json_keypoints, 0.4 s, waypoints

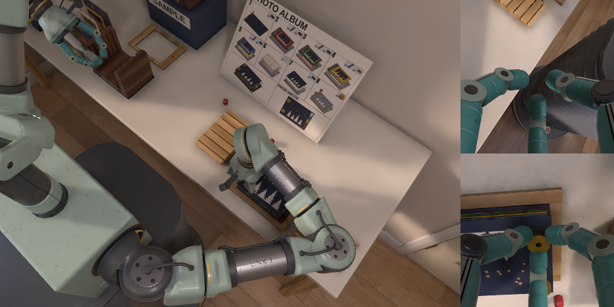R 398 -180 857, 0 0 -100, 55 83 0, 15, tips 0 -13 146, 14 9 146, -14 9 146. L 329 278 1080, 17 -72 -67, -38 -67 63, 19, tips 0 18 147, 15 -9 147, -15 -9 147. Base. Camera 84 -362 1802, 33 26 -91, 65 -76 2
{"right": {"points": [398.6, -179.5, 976.6, 388.7, -194.2, 856.7, 408.1, -165.1, 856.6], "thumb": [0.0, -13.5, 145.7], "index": [13.7, 9.2, 145.9], "middle": [-13.7, 9.2, 145.7]}, "left": {"points": [308.4, 364.6, 1160.3, 321.3, 264.4, 1092.6, 336.5, 290.8, 1067.7], "thumb": [0.0, 17.7, 146.8], "index": [15.4, -8.8, 146.6], "middle": [-15.3, -8.7, 146.7]}, "base": [0.0, 0.0, 0.000]}

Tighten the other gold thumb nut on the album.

{"right": {"points": [397.9, -179.3, 977.3, 391.2, -187.5, 857.4, 403.6, -171.2, 857.3], "thumb": [0.0, 3.0, 136.4], "index": [-10.9, 2.9, 131.8], "middle": [8.4, -8.6, 128.7]}, "left": {"points": [308.1, 365.0, 1160.2, 321.0, 264.6, 1092.7, 336.3, 291.4, 1067.6], "thumb": [0.0, 17.8, 146.9], "index": [15.6, -9.0, 146.8], "middle": [-15.6, -9.0, 146.8]}, "base": [0.0, 0.2, 0.000]}
